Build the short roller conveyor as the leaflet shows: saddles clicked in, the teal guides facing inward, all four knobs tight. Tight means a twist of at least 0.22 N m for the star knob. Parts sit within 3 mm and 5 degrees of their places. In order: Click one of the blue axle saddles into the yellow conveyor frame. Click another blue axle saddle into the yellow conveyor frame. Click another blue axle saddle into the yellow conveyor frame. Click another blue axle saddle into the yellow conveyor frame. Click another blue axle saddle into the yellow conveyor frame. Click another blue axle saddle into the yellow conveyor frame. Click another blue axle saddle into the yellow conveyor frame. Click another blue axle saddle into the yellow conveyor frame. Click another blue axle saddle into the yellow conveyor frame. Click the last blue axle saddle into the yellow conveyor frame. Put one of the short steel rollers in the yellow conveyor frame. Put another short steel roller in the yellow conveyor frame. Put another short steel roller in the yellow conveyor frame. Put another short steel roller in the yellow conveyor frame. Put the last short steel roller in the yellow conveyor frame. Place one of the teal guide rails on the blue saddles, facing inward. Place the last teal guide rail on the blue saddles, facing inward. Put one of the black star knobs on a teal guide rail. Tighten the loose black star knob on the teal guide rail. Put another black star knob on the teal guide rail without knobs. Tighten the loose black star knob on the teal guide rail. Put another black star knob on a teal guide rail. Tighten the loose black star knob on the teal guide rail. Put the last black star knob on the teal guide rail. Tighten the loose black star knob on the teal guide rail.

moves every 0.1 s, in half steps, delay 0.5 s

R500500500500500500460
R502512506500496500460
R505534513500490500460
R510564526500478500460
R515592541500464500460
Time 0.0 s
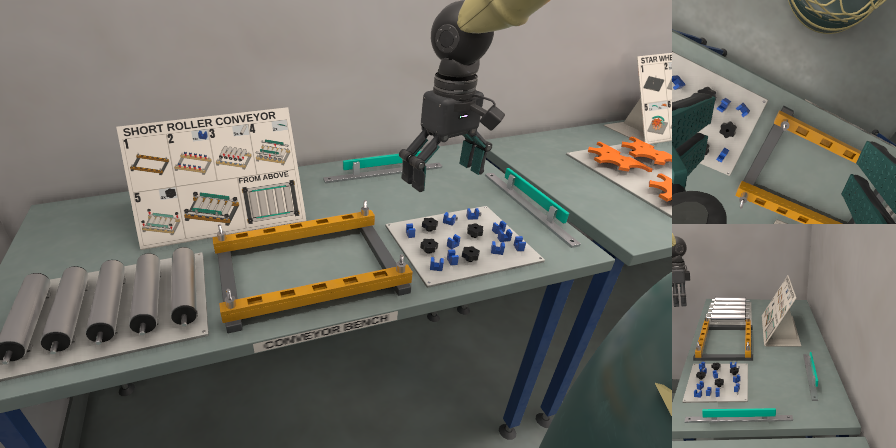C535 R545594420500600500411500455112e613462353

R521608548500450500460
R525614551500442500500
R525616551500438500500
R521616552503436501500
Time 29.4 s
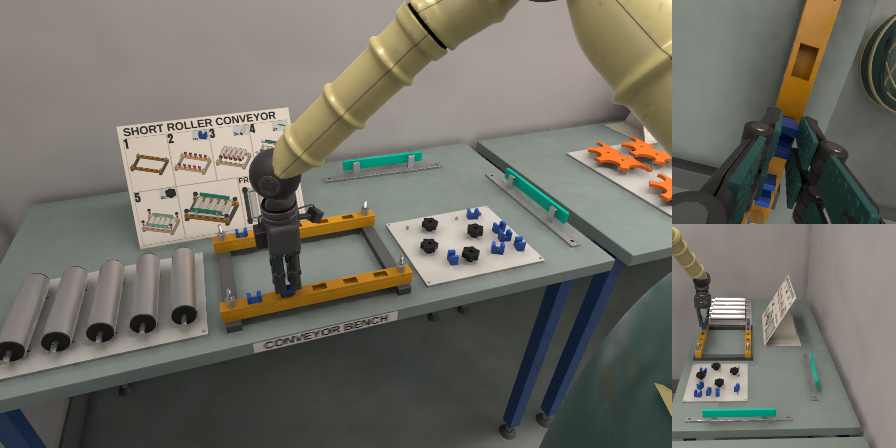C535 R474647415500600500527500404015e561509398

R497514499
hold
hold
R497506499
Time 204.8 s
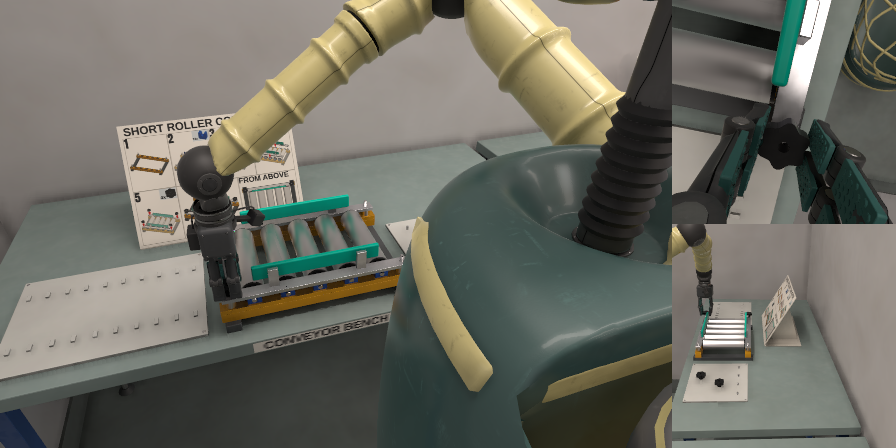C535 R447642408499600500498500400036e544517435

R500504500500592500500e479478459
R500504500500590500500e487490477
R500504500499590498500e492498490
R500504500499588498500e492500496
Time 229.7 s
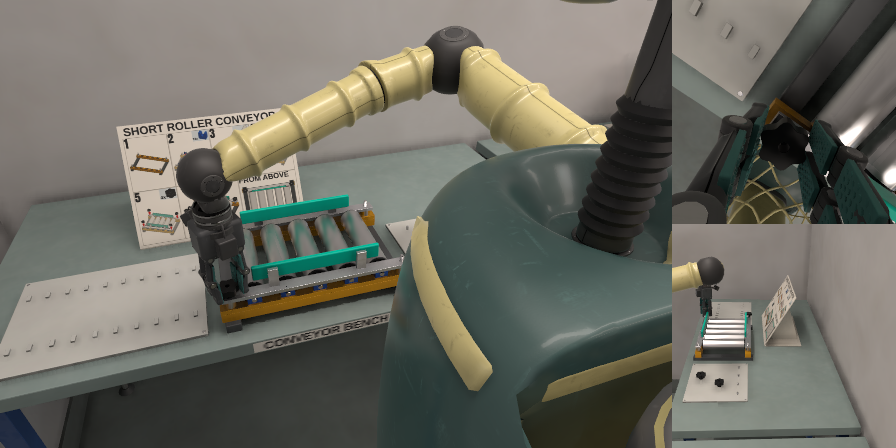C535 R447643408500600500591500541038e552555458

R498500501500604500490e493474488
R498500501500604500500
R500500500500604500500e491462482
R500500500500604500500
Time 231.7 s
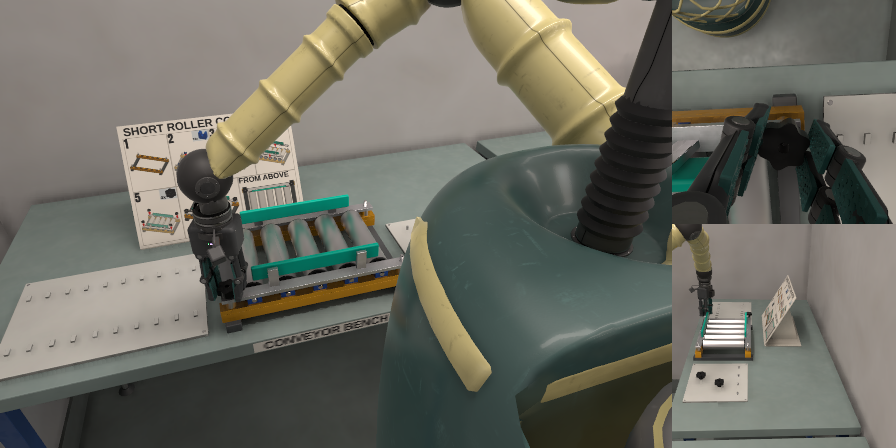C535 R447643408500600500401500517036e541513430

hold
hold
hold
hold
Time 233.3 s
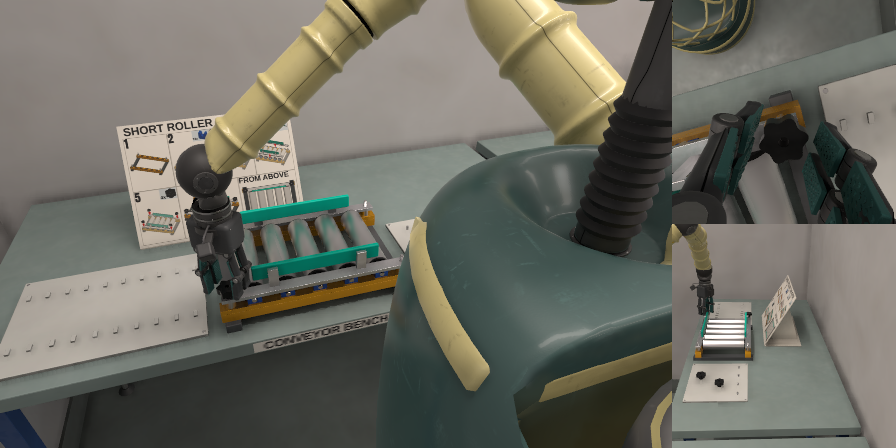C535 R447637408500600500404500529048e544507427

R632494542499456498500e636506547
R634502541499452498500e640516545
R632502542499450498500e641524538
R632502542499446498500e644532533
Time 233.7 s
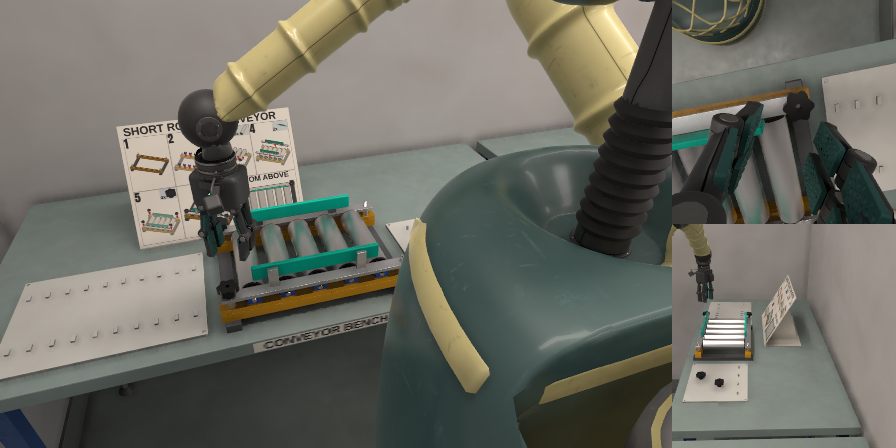C535 R457616412500600501401500515048e565500431

R632500542499444498500e647538525
R635500543499444498500e652542515
R636502540501442497500e654548504
R634502536501442497500e653554494
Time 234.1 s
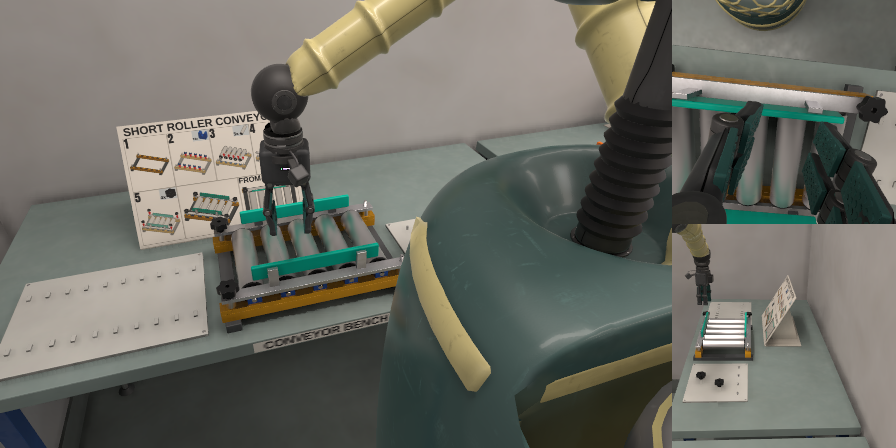C535 R485614422499600500402499482048e595502441

R633502537501442496500e650558484
R629504540499442496500e644562475
R628506541499444498500e641566466
R628504543501446497500e637568457
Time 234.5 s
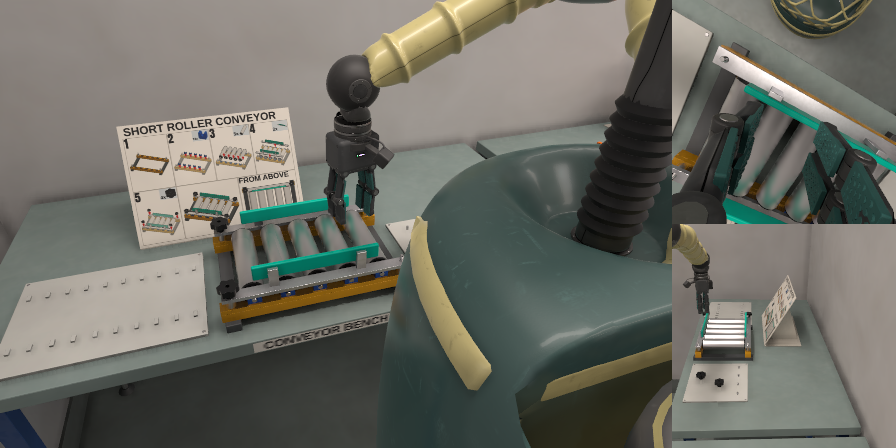C535 R513614431499600500417499444048e629512445

R628514541501448497500e627574450
R621538539501452497500e614582450
R601572532501456497500e589584464
R572606523501460497500e556576484
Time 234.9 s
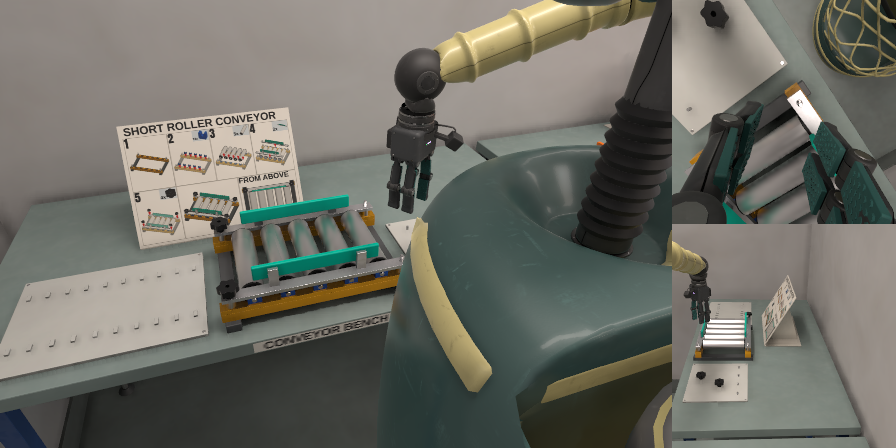C535 R541614441499600500449499414048e662525440

R543622514499464498500e524562502
R521622505499470498500e505552515
R508602499501480497500e493538522
R503576497e490524519
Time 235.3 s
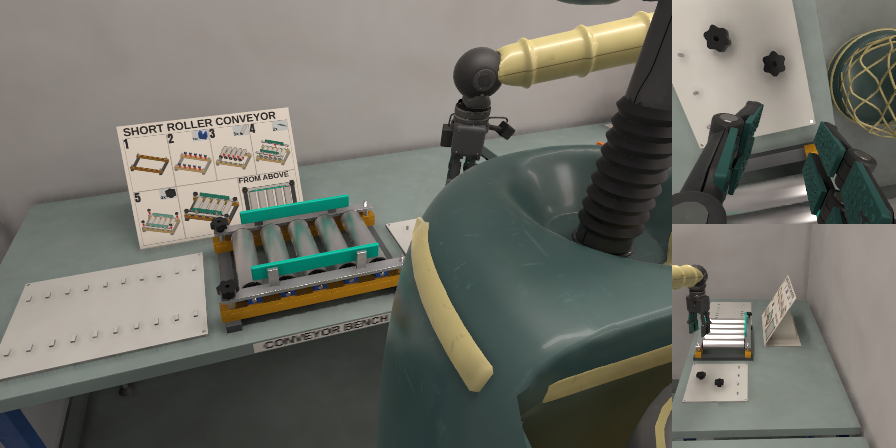C535 R568619450499600500484500401048e687543431

R499546498e494516513
R497518499e498506505
hold
hold
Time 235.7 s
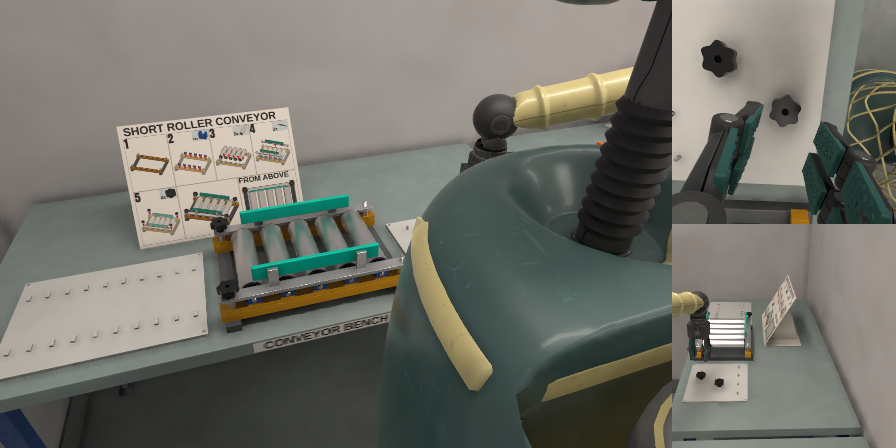C535 R576644453500600499508499400048e690554433

hold
R499512498
R501524497
R501526497
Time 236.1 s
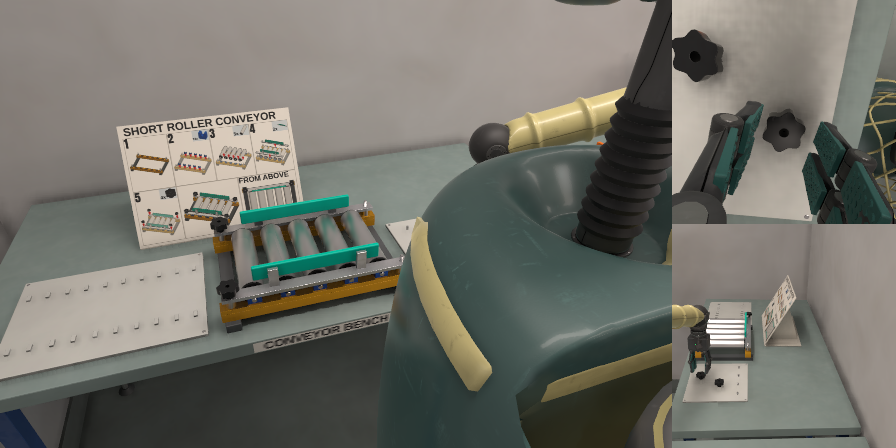C535 R576653453500600500510500400048e689556435

R499524498
R497518499
R498510501500500500460
R500504500500498500460
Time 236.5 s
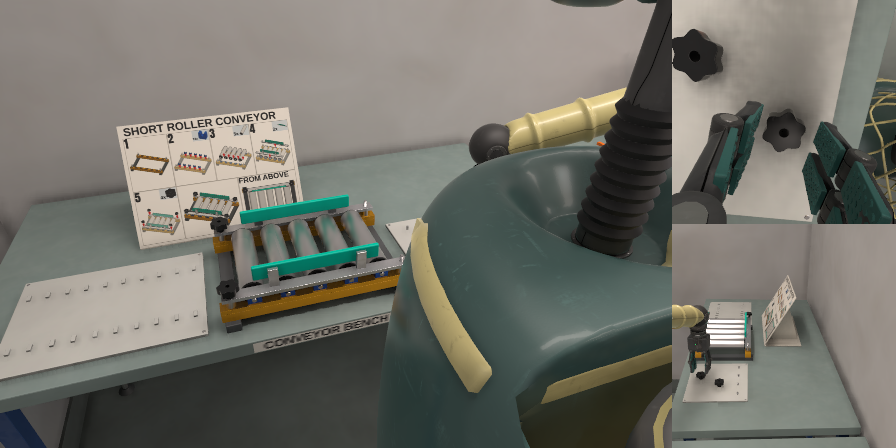C535 R576654452500600500510500400048e688557435

R500500500500498500460
R500500500500500500490
R500496500500500500490
R500472500500496500490
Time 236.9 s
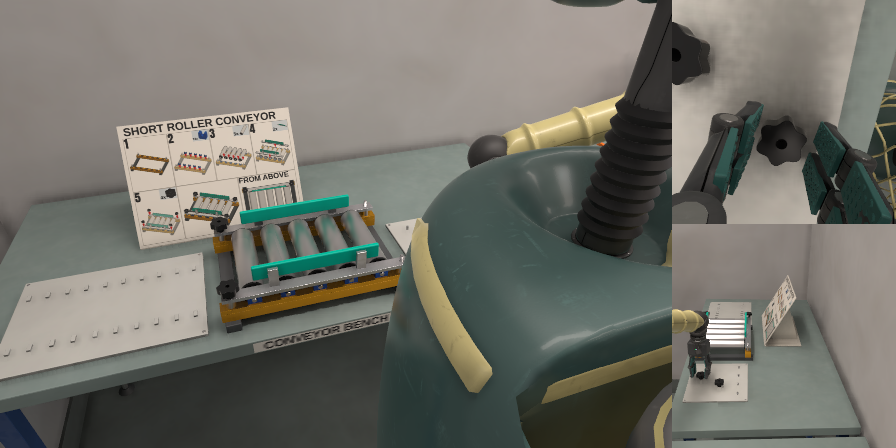C535 R576659452500600500510500400047e687558437

R496444499500484500500e510488488
R487422494500450500500
R476414487500414500500
R462422482500394500500e477462506
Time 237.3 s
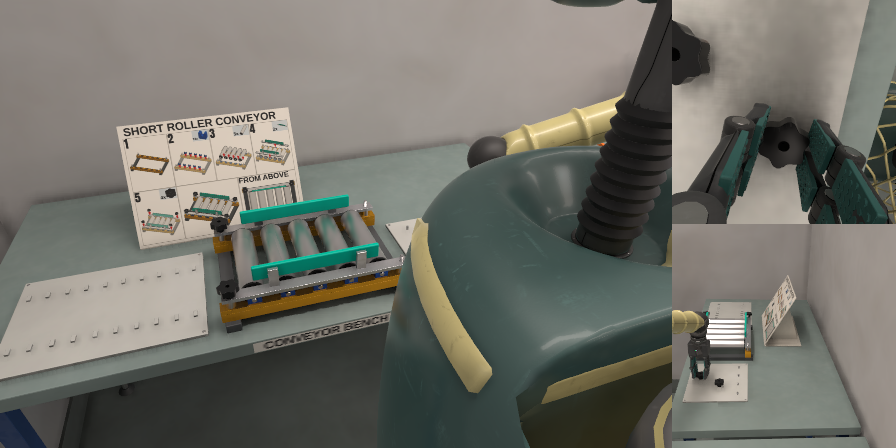C535 R576659452500600500510500401036e687558436

R450438480499388498500e465470521
R441458479499388498500e452472532
R435472474500386500500e443474538
R432484471500386500500e440480541
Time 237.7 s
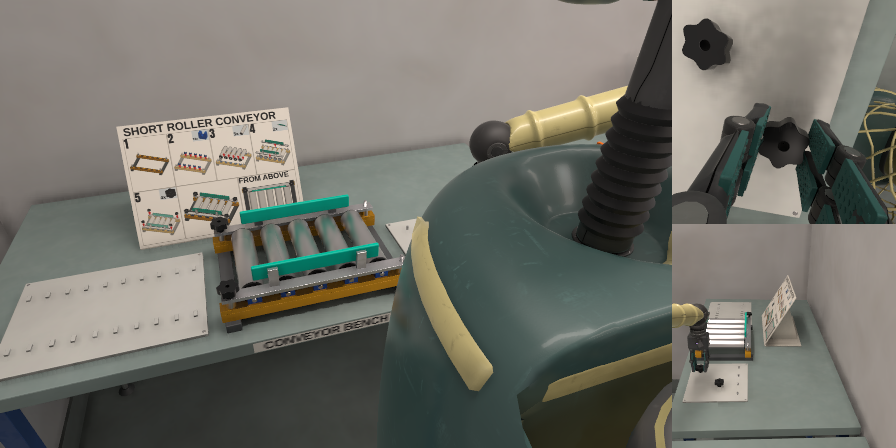C535 R575646452500600500536500407036e688552434

R432490469498388501500e438488541
R432498469498388501500e435494543
R430502472499388503500e430496542
R424510466501390502500e419498546
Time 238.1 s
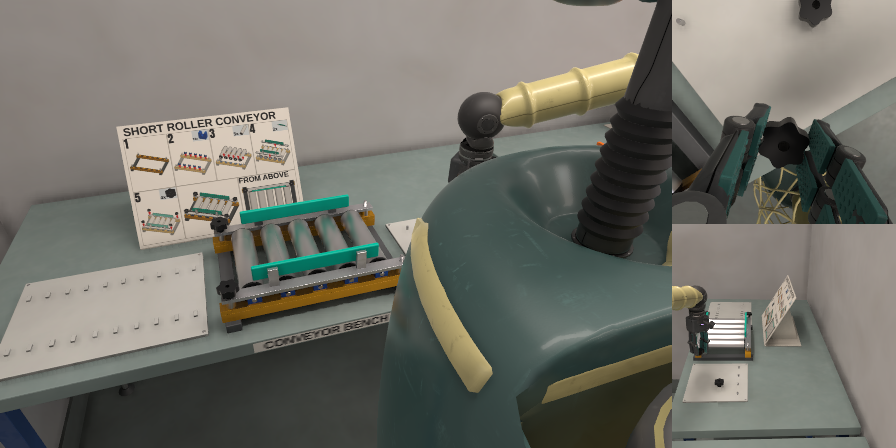C535 R564634447501600500593500464036e678546440

R419514463500396500500e409502548
R433522469500426500500e423508539
R456526480498462501500
R481518490499486503500
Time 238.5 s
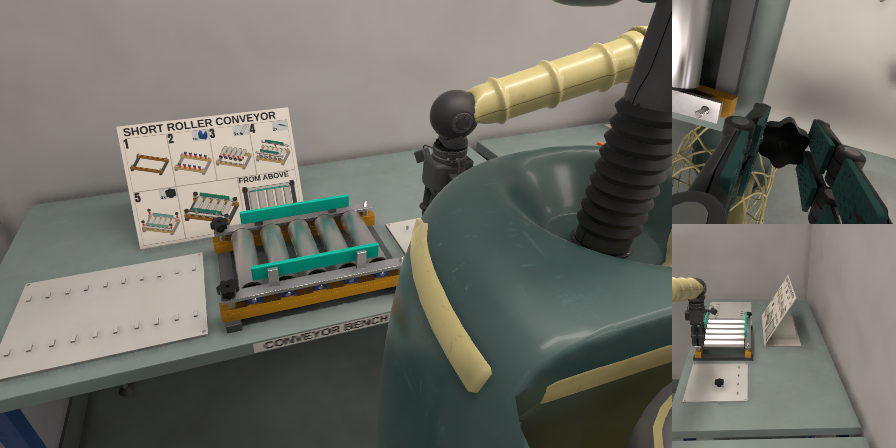C535 R549633440501600500588499547036e663543449

hold
hold
R498498501
hold
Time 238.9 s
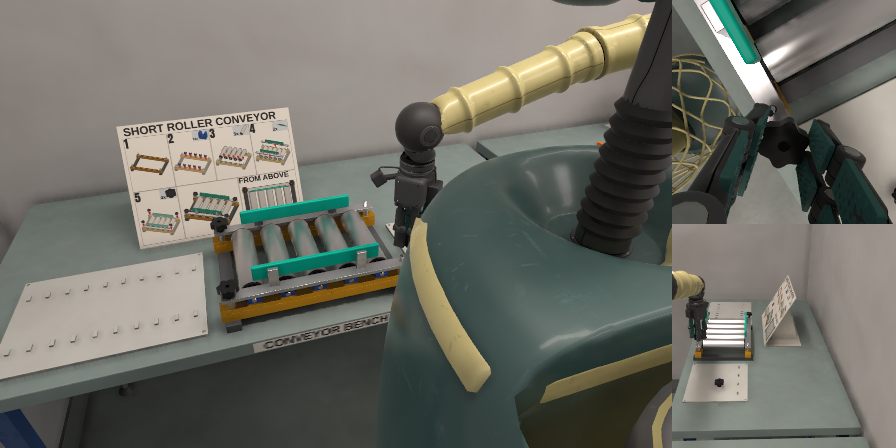C535 R534636433501600500542499591036e646544457

hold
R499500498
R499500496
R499506496
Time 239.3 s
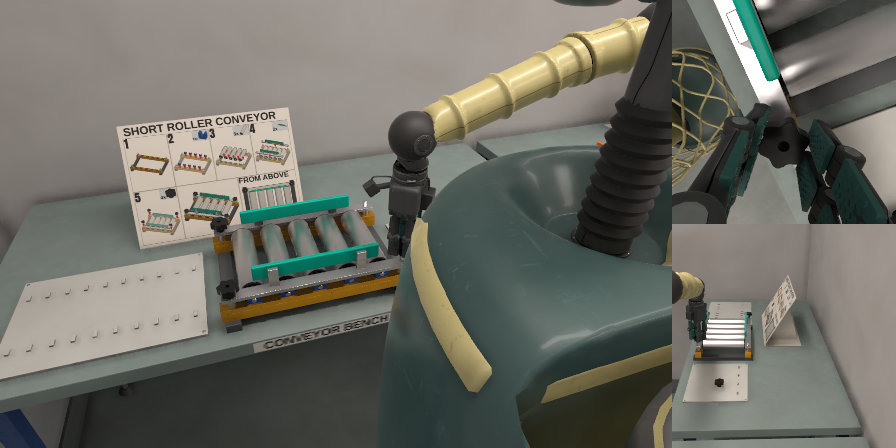C535 R533638433500600500539500592036e645545457

R499510498
R500508500
hold
hold
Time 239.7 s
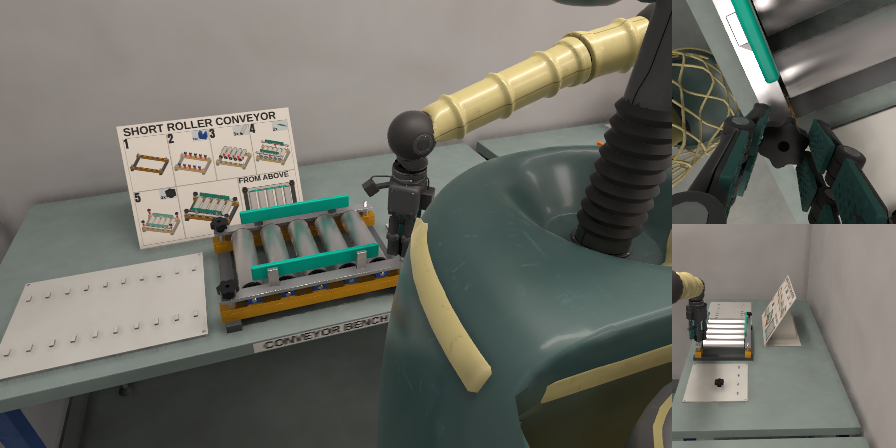C535 R533638432500600500539500592036e645545458

R500504500
R500510500
R498512501
R498508501500506500500
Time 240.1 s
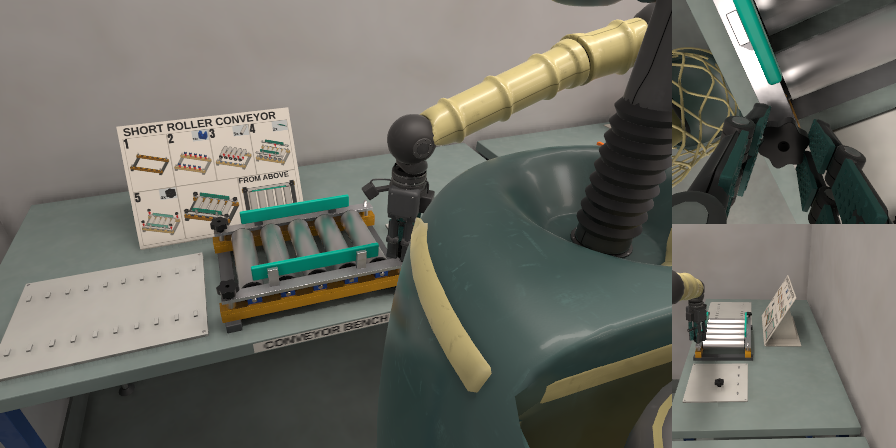C535 R533640432500600500539500592036e644545458

R500504500500540500500e498500501
R500502500502576499500e498496501
R500502500502596499500
R501502502500604500500e494484496
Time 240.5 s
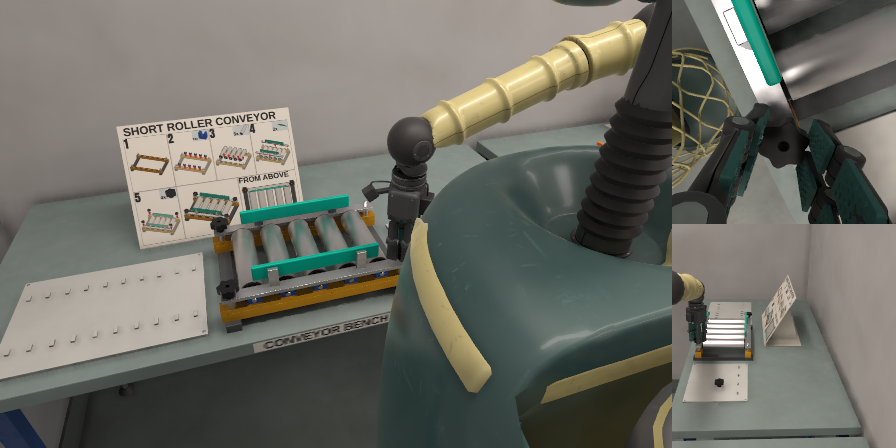C535 R533641432500600500539500592036e644546458

R501502502500606500500e494486496
R501502502502606499500e492484496
R501502502500606500500
R501502502500604500500e496482495
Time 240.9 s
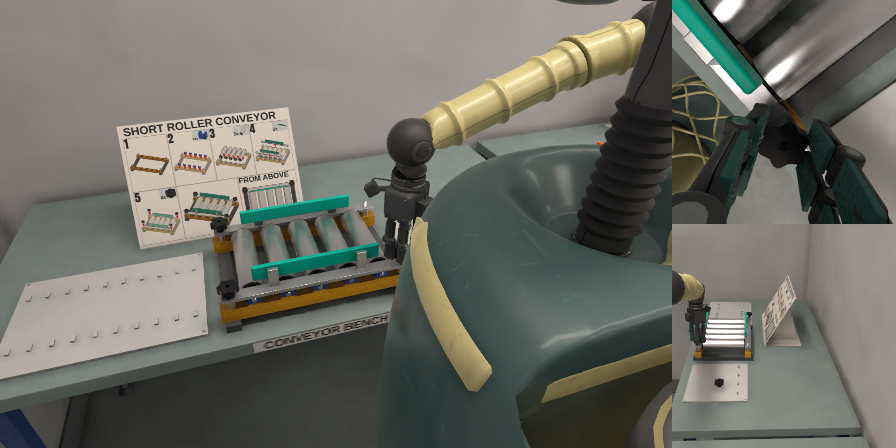C535 R533641432500600500577500564036e643544458

R501502502499604498500e492486496
R501502502500606500500e494484496
R501502502500606500500e492482495
R501502502499606498500e492480495
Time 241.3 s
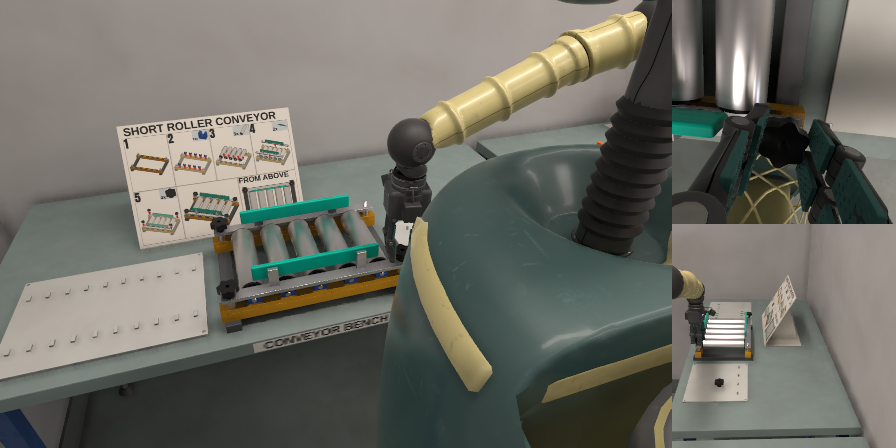C535 R533641432499600500599501490036e643541457

R503502501499606498500e492482495
R503502501500604500500
R503502501500604500500e491478493
R501502502499606498500e492482495
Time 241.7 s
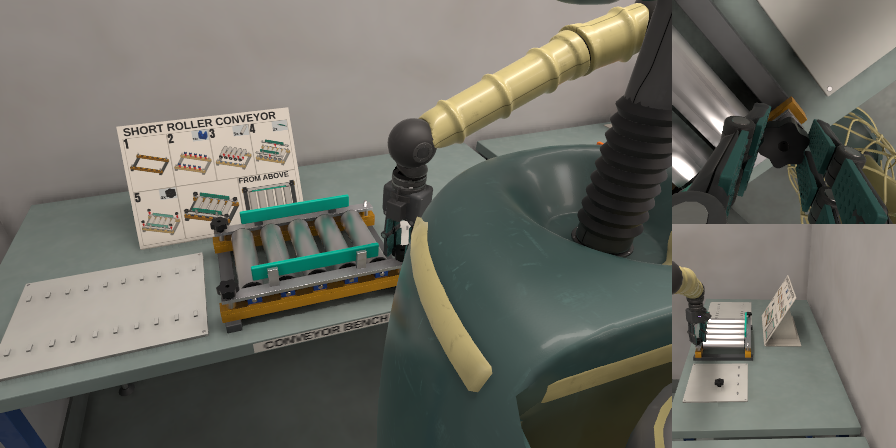C535 R533641432500600500563500422036e641537456

R501502502500606500500
R501500502500606500500e491476493
R501500502500604500500
R501500502500604500500e488476491
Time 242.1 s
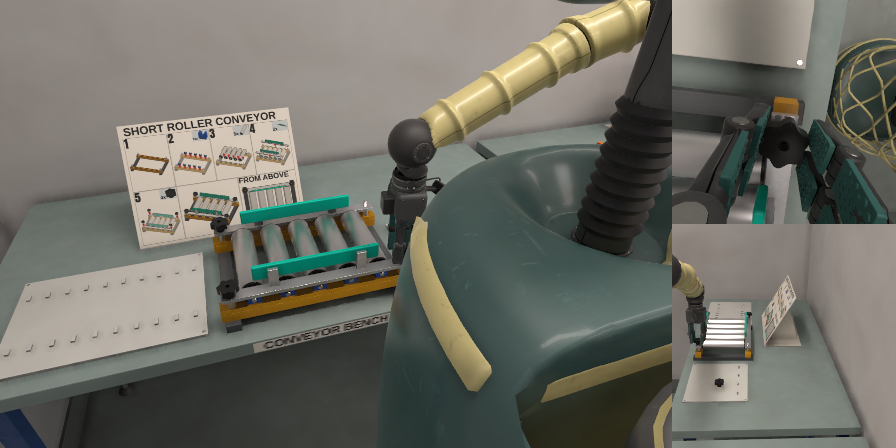C535 R533641432500600500490500401036e639532454

R501500502500606500500
R501500502500606500500e490474489
R501500502500604500500
R500500500500604500500e485472488
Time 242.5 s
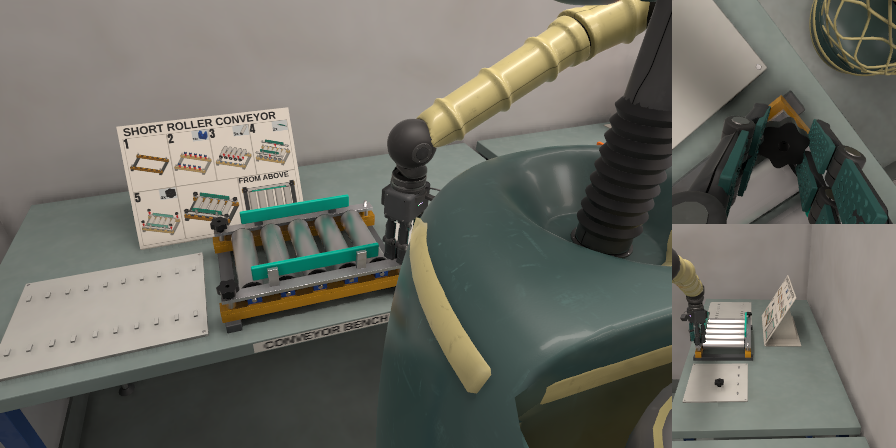C535 R533641432500600500422500437036e637527453

R500500500500602500500
R500500500500592500515e487474488
R500500500500556500512
hold
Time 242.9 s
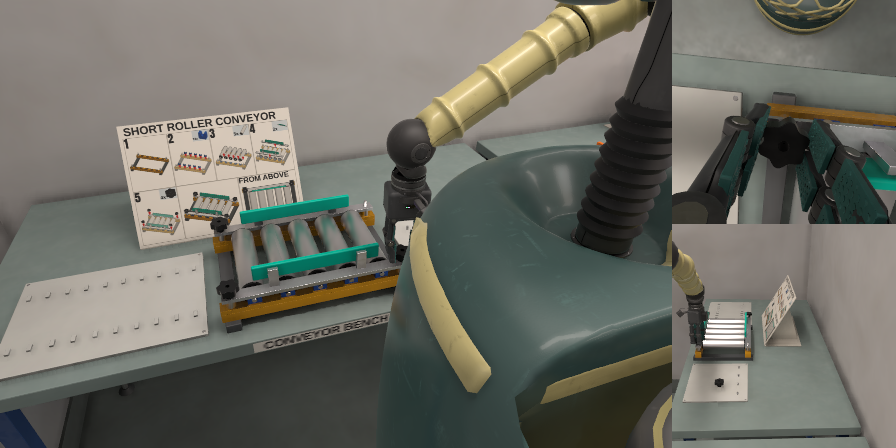C535 R532641432500600500401500511036e633521450

hold
hold
hold
R500500500500462500500
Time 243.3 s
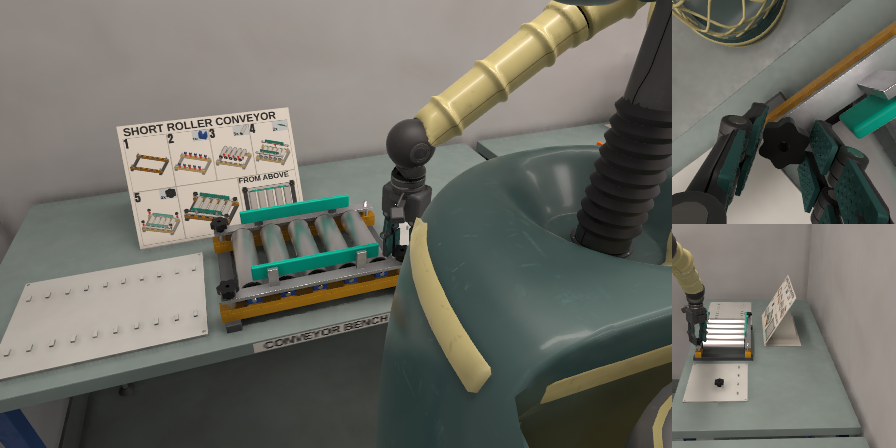C535 R532642432500600500426500567049e631516448

R500498500500424500500e515524512
R498498501500404500500e521534516
R498500501500398500500
R499500498500396500500e516530514
R499500498500396500500
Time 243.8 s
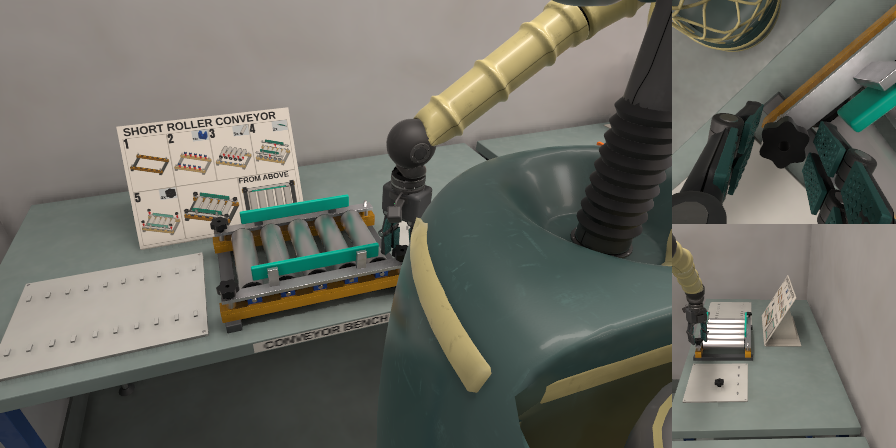C535 R533642432500600500419500559048e631517448

R500500500500396500500e513530512
R500500500500396500500
R500500500500396500500e514530510
R499500498500396500500
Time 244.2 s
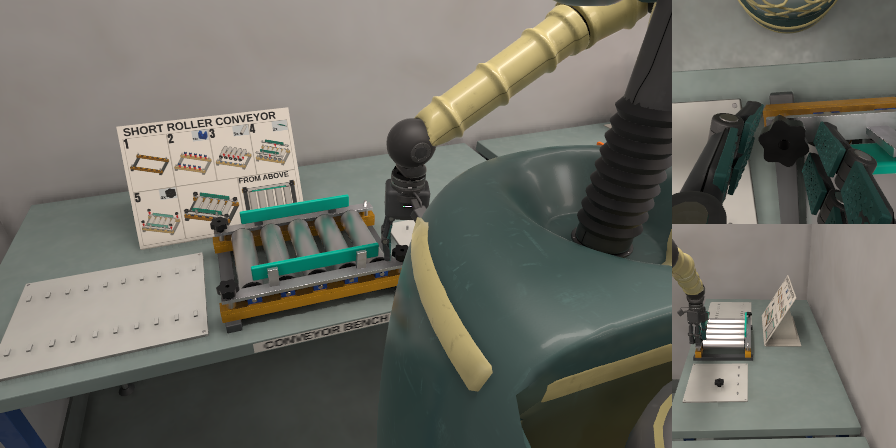C535 R532641432500600500401500489048e635523451

R500502500500396500500e510524509
R500500500500396500500e510526509
R499500498500396500500e509524507
R500500500500396500500e506522506
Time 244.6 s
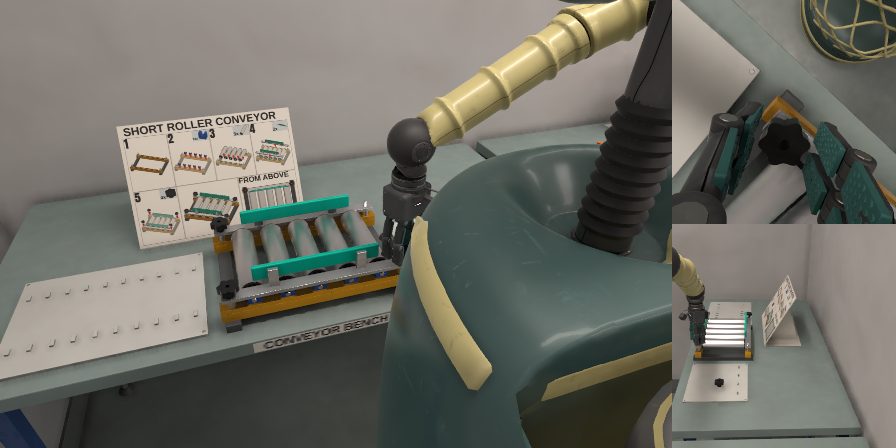C535 R532641432500600500438500422048e638529453

R500502500500396500500e506522506
R498500501500396500500e506520506
R497500499500394500500
R499500498500396500500e506518506
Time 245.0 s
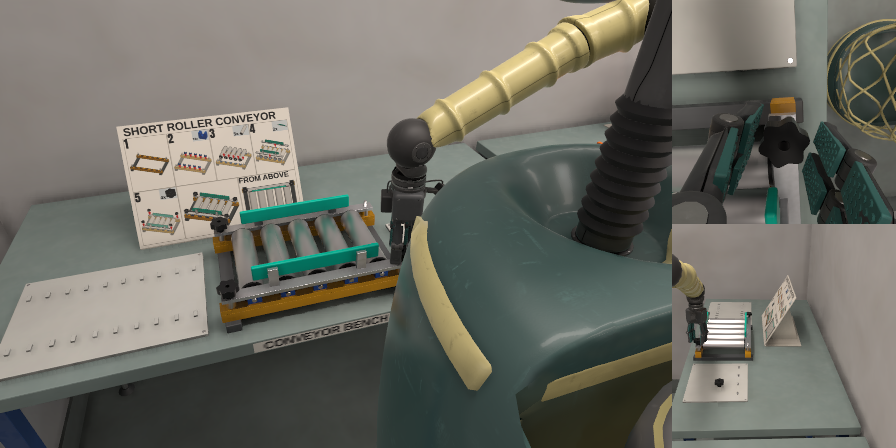C535 R533641432500600500512500401048e640534455

R500500500500396500500
R500500500500396500500e508520505
R500500500500396500500
R499500498500396500500e508518505
